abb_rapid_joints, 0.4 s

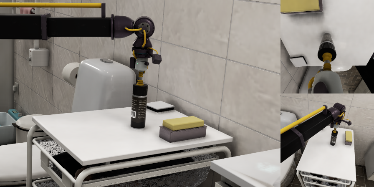R joints -58 94 187 187 0 -94 -134, 497 727 892, 0 0 -100, 22 -98 0, 40. Torso joints 530. Camera 1779 -76 1245, -82 52 -24, 52 85 7
MoveAbsJ [-58.4,93.7,187.1,187.1,0.2,-93.5,-134.2], vmax, fine, tool0;
g_MoveTo 40.0;
Set_torso [530.0];

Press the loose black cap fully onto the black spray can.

MoveAbsJ [-58.3,98.1,154.6,154.6,0.2,-88.0,-134.2], vmax, fine, tool0;
